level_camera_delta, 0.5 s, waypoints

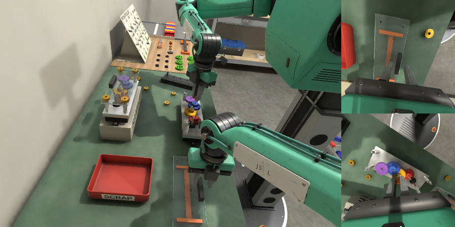R 149 421 659, 1 100 1, 62 0 -78, 12. L 144 495 320, 0 100 0, 100 0 -2, 34. Base. Camera 552, 6 62 78, 99 -10 0

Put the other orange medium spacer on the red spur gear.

R505513452499509500488 L500500500 B500500500
